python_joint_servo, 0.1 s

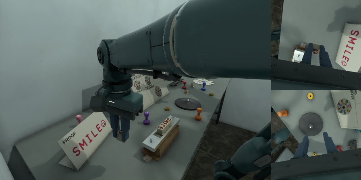R joints 80 55 -73 118 -91 100 1, 398 -223 201, 0 0 -100, 87 -49 0, 40. L joints 90 46 -99 85 -90 80 -61, 524 271 128, 1 0 -100, 99 -16 1, 19. Torso joints 432. Base. Camera 373 534 374, 35 -86 -37, -93 -37 -2
right.servo_j([1.390, 0.965, -1.279, 2.058, -1.597, 1.747, 0.016])
right.gripper.move(0.040)
left.servo_j([1.572, 0.808, -1.733, 1.482, -1.563, 1.405, -1.062])
left.gripper.move(0.019)
torso.move(0.432)
base.move(0.000, 0.000, 0.000)

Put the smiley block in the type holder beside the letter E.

left.servo_j([1.582, 0.778, -1.723, 1.663, -1.576, 1.423, -0.912])
left.gripper.move(0.008)
